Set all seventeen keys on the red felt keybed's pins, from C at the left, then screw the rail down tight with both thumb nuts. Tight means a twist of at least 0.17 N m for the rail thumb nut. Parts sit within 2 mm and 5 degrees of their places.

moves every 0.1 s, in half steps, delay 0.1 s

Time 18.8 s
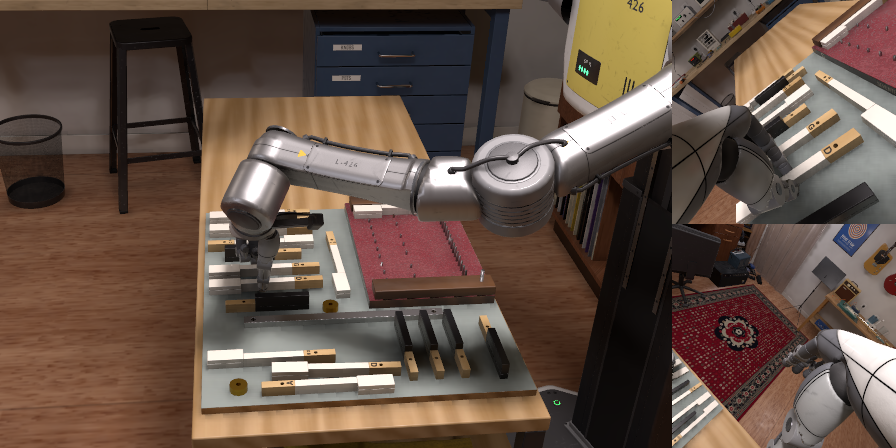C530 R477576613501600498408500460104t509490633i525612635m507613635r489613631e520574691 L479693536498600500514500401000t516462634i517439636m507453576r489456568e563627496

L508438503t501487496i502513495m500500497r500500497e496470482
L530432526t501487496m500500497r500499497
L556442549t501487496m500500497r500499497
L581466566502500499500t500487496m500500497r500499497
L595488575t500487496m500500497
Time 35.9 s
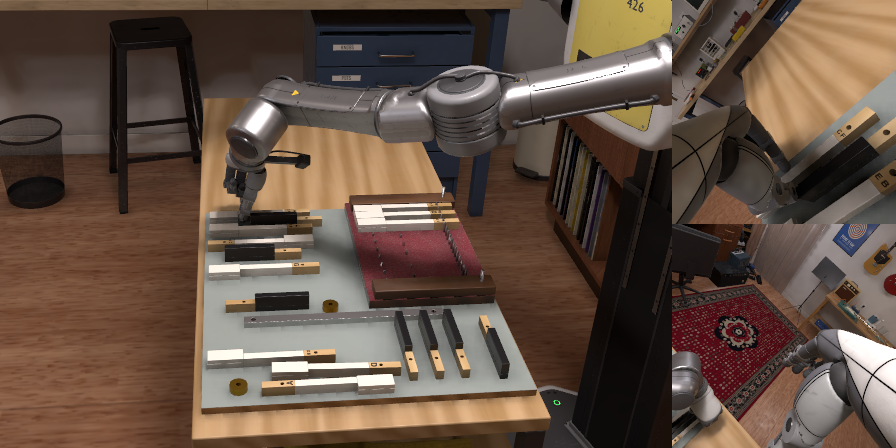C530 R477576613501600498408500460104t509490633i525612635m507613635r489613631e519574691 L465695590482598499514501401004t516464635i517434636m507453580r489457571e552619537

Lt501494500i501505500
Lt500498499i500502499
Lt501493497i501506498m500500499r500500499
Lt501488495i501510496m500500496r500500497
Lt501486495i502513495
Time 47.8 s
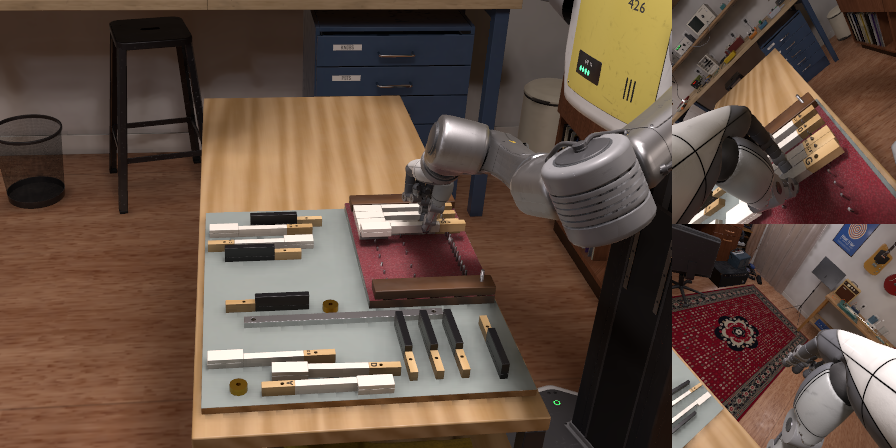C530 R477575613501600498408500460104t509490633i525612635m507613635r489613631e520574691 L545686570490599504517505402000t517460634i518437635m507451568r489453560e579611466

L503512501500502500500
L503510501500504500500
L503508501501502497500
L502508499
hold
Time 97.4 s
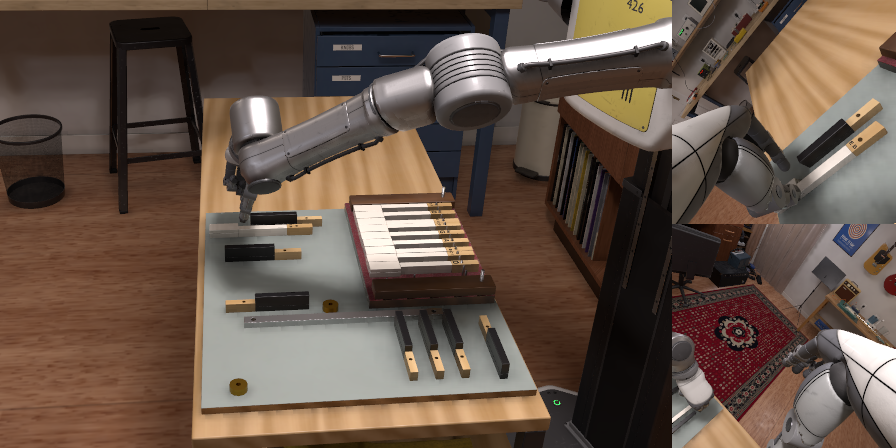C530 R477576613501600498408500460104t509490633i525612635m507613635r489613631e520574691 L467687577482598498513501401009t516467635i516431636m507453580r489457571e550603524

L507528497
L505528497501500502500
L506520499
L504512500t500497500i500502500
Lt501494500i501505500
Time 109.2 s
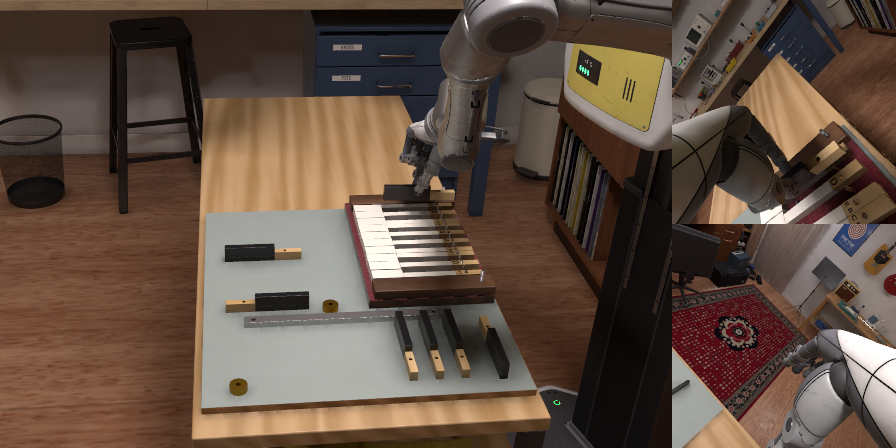C530 R477575613501600498408500460104t509490633i525612635m507613635r489613631e520574691 L543680592477597501515504401000t517460634i518438635m507452568r489454560e555571505

Lt501488496
hold
hold
L503504496504500503500
L502508495505500506500
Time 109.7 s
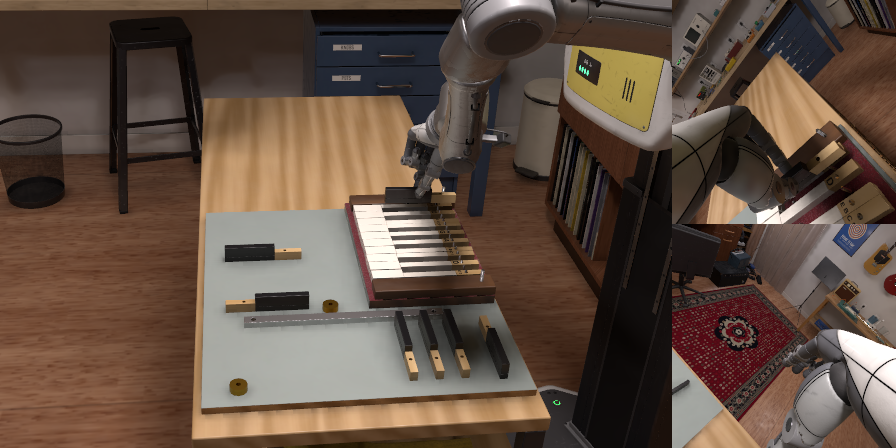C530 R477576613501600498408500460104t509490633i525612635m507613635r489613631e520574691 L543680592477597501514504401000t517460634i518438635m507452568r489454560e555571505

L502508495
L504508498502500504500
L504510500
L504512500499500503500
L504512498
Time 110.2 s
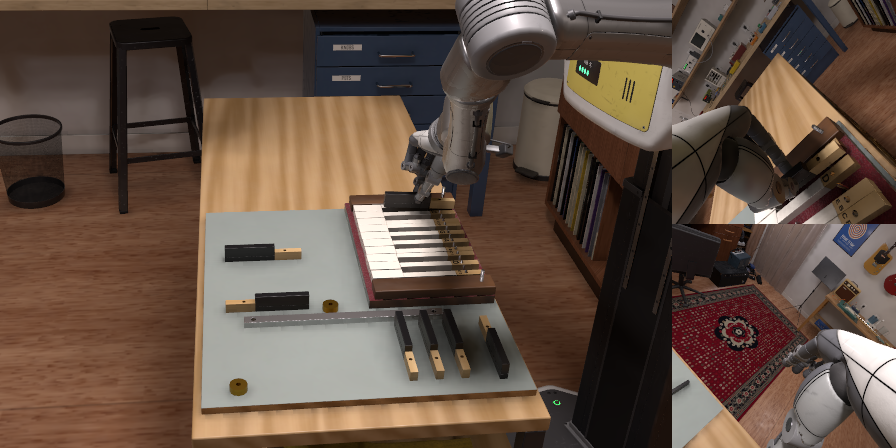C530 R477576613501600498408500460104t509490633i525612635m507613635r489613631e520574691 L543683591473596503514507401000t517460634i518438635m507452568r489454560e555577502

L501512497501500497500
L499510498501500493500
L499508498503500492500
L500508500501500493500
L499504498500500496500
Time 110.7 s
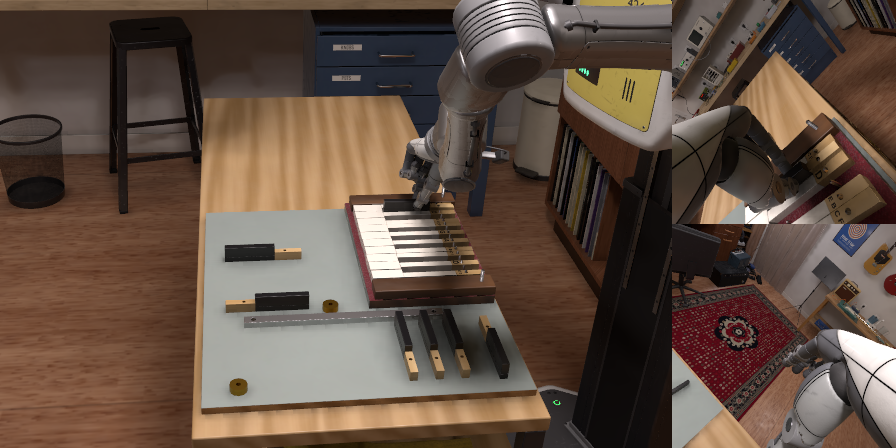C530 R477576613501600498408500460104t509490633i525612635m507613635r489613631e520574691 L543687591477597504514507401000t517460634i518438635m507452568r489454560e555581501

L502500499
hold
hold
Lt501494498i501506498
Lt500501500i500501500
Li500499500
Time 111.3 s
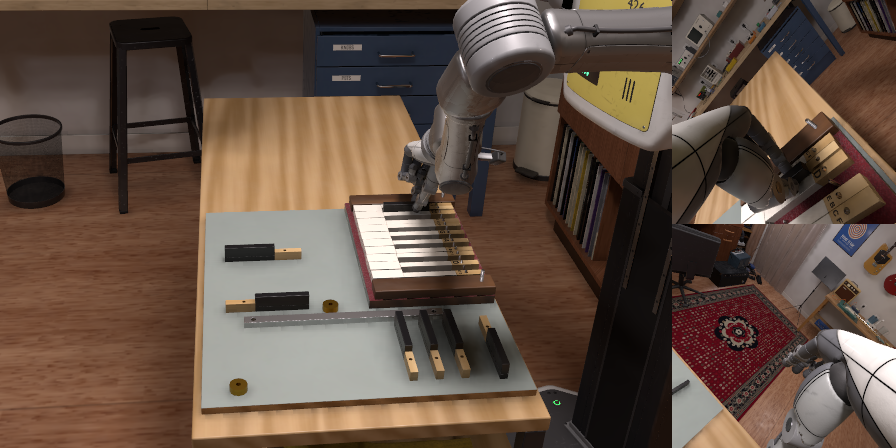C530 R477576613501600498408500460104t509490633i525612635m507613635r489613631e520574691 L543688591479598504515507401000t517460634i518437635m507452568r489454560e555582501

Lt500501500
Lt500501500i500499500
Li500499500
Lt500502500
hold
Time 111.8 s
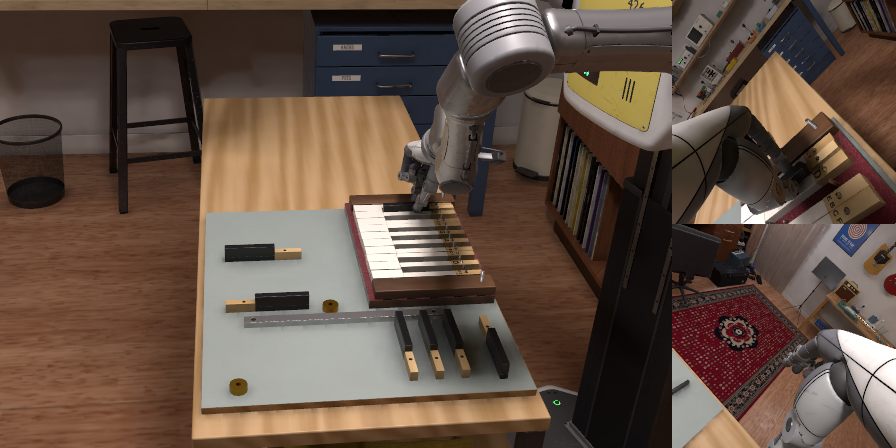C530 R477576613501600498408500460104t509490633i525612635m507613635r489613631e520574691 L543687591479598504515507401002t517462634i518435635m507452568r489454560e555582501

L504496498t500503500i500499500
L504490498
L498480496t500502500m500501503r500501503
L488468492i499499500m500501505r500501506
L465468481499500498500t500501500i499498500m500503506r500501506
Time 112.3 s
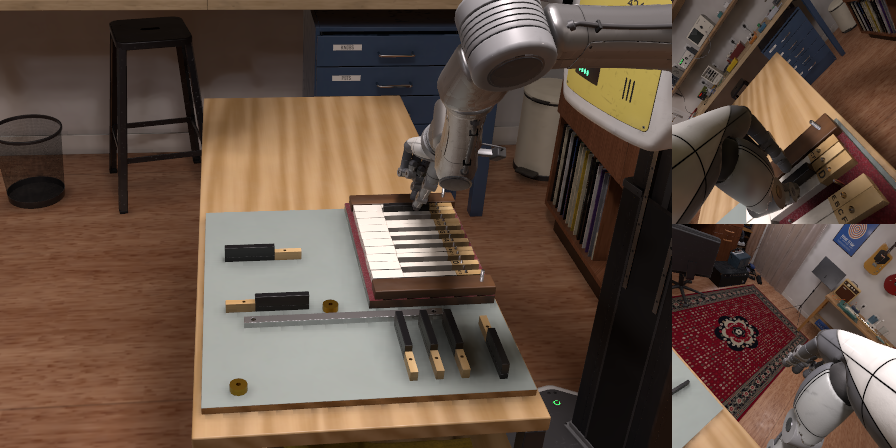C530 R477576613501600498408500460104t509490633i525612635m507613635r489613631e520574691 L542685591479598504515507401006t516465634i518434635m507452569r489454562e555580500

L433480465m499500507r500501506
L410490454497502499500r500501505
L401496449t500501501m499499504r500502504
L397496449497500499500
L399498448m500500502
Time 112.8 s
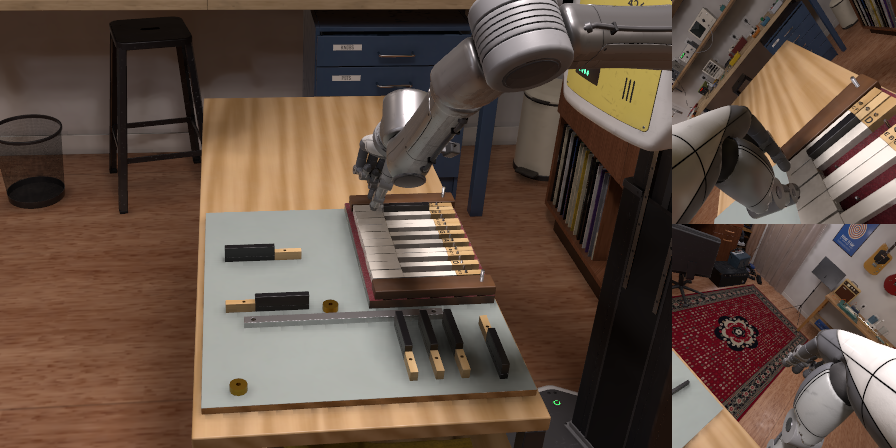C530 R477576613501600498408500460104t509490633i525612635m507613635r489613631e520574691 L520681580480598502514505401008t516466634i517432635m507453577r489456570e558577494

L399496448498500501500m500500502r500500501
L400498447498500501500e494536505
L400498447497500499500e491538513
L400498447e487542524
L407502453498500501500e482544533
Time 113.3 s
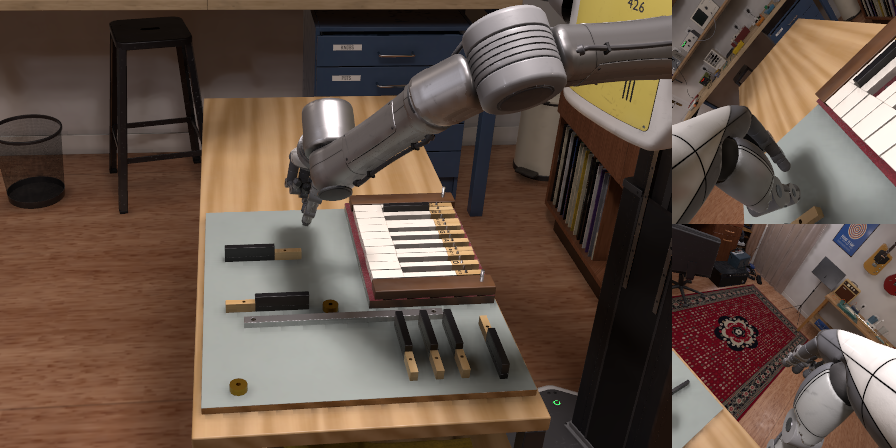C530 R477576613501600498408500460104t509490633i525612635m507613635r489613631e520574691 L492681566482598501513503401008t516467635i517432635m507453580r489457572e557585494

L422510461496500502500e483552539
L448518473e487550535
L476524487
L496518495
hold
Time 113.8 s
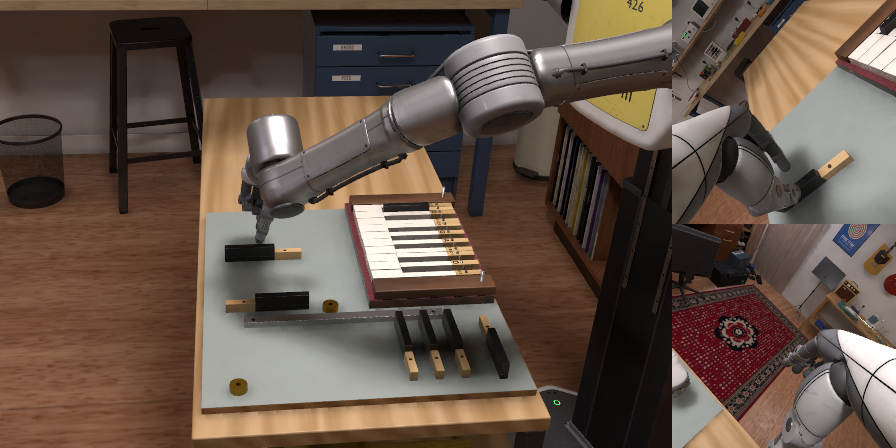C530 R477576613501600498408500460104t509490633i525612635m507613635r489613631e520574691 L476685558482598499513502401008t516467635i517432635m507453580r489457572e554596501

L504500498
hold
hold
L503506501
L501514502499500498500
L501518502
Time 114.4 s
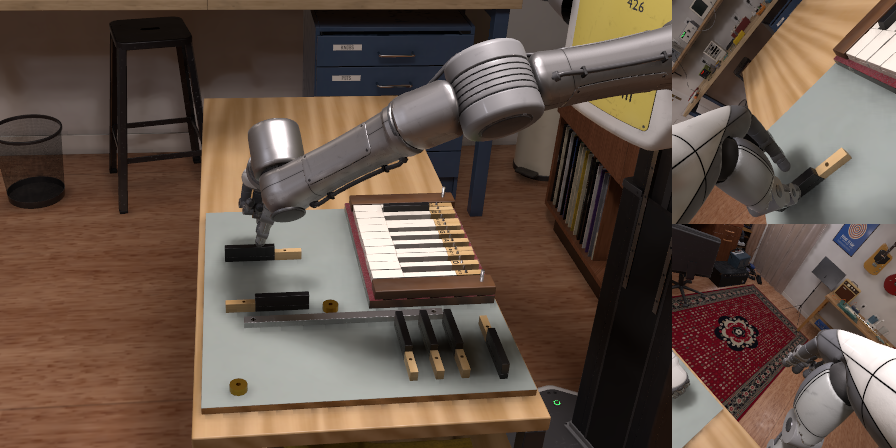C530 R477576613501600498408500460104t509490633i525612635m507613635r489613631e520574691 L476687558482598499513501401008t516467635i517432635m507453580r489457572e554597502

L503518501
L504516498
L504510498t501497500i500501500
L504502498t501494500i500505500
Lt501494500
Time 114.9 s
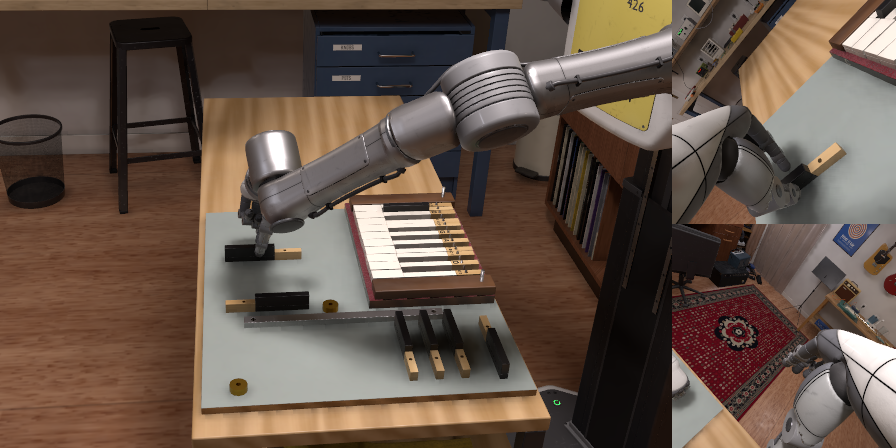C530 R477576613501600498408500460104t509490633i525612635m507613635r489613631e520574691 L476692558483598499513501401007t516466635i517432635m507453580r489457572e554602504

Lt501494500i500505500
Lt501494500i501505500
Lt501496499i501504499
Lt501492497i502509497m500500498r500500497
Lt501487495i502513495m500500496
